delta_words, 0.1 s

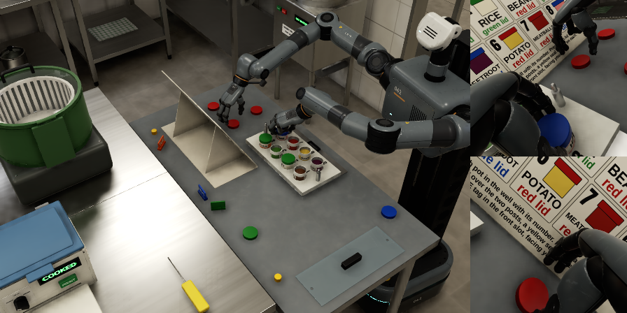R -48 1300 1625, 0 100 0, -76 0 -65, 66, tips 16 6 124, 27 88 125, 6 88 125, -13 40 67. L 145 1284 1516, -7 96 27, 99 5 11, 43, tips 17 -15 123, 26 -75 124, 6 -75 124, -14 -43 56. Base. Camera 1349, -2 68 73, 100 3 0

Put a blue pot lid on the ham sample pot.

R right 0 open 1t500500500i500500500m500500500r500500500 L down 3 close 15t501491499i500504500m500504499r500501501 B500500500
